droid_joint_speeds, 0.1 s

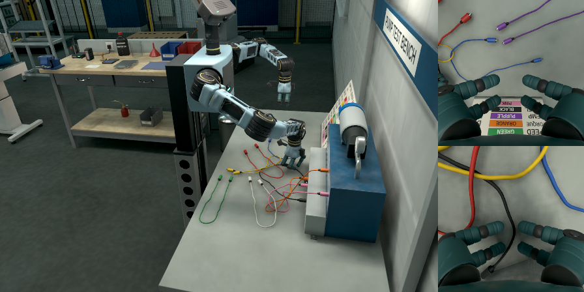R joints 67 25 -103 89 69 -68 9, 426 -75 1, -2 0 -100, 49 87 -1, 17, tips 19 -17 108, 19 17 108, -19 17 108, -19 -16 108. L joints 75 73 -84 134 81 -87 -30, 351 238 184, 0 0 -100, 1 100 0, 29, tips 19 23 109, 19 -23 110, -19 -23 110, -19 23 110. Torso joints 813. Base. Camera 482 -1443 917, -25 83 -50, 97 25 -6

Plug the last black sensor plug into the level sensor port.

[-0.01, 0.00, 0.01, 0.00, -0.01, 0.00, 0.00, 0.85, 0.000, 0.000, 0.000, 0.000, 0.000, 0.000, 0.000, 0.000, 0.000, 0.000, 0.000, 0.000, 0.00, 0.00, 0.00, 0.00, 0.00, 0.00, 0.00, 0.74, 0.000, 0.000, 0.000, 0.000, 0.000, 0.000, 0.000, 0.000, 0.000, 0.000, 0.000, 0.000, 0.000, 0.000, 0.000, 0.00]
